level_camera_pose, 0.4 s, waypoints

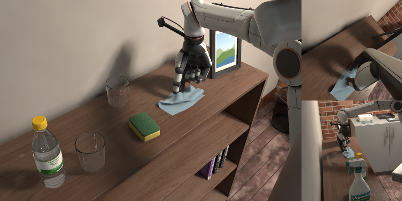R 124 650 901, -26 87 -42, 45 50 74, 13, tips 21 41 176, 26 91 178, 2 60 104, -15 57 94, -30 55 85. Camera 1631, 2 62 79, 100 -3 0
R531662475474587458545550574013t500500500i500500500m500500500r500500500l500500500

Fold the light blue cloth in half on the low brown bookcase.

R529662472474587457545550574015i493502500m498501501r501500500
